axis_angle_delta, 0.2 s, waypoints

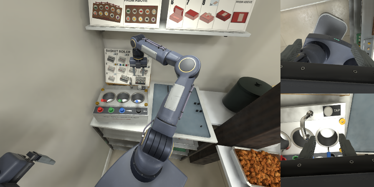R 437 -483 318, 1 -1 -100, -75 -66 0, 51. L 250 156 383, 0 0 -100, 34 -94 0, 110. Base. Head -47 48. Camera 25 -59 766, 46 -49 -75, -73 -68 0

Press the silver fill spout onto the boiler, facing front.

right position: -12.9 -3.8 -3.0; rotation: 0.46 0.13 0.88 0.5; gripper: 6.0
left position: 0.0 0.0 0.0; rotation: -0.45 -0.89 0.08 0.1
base: 0.0 0.0 0.1
